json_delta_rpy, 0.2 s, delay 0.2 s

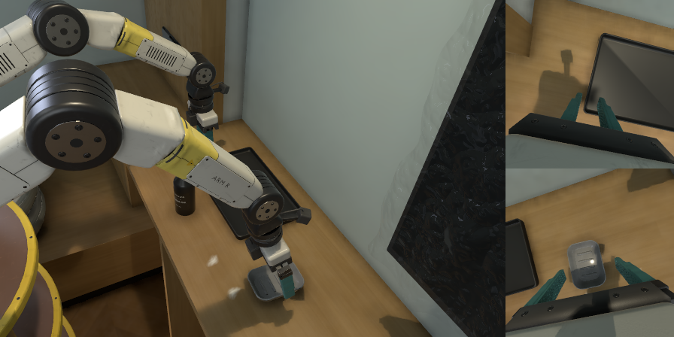R 740 -249 75, 26 -2 -97, -7 -100 0, 110. L 780 233 68, 9 0 -100, 0 -100 0, 36. Camera 379 -696 849, 40 65 -65, 88 -47 7

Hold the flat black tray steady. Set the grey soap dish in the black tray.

{"right": {"position": {"x": 0.7, "y": 1.9, "z": -2.9}}, "left": {"position": {"x": 0.0, "y": 0.8, "z": -3.0}}}
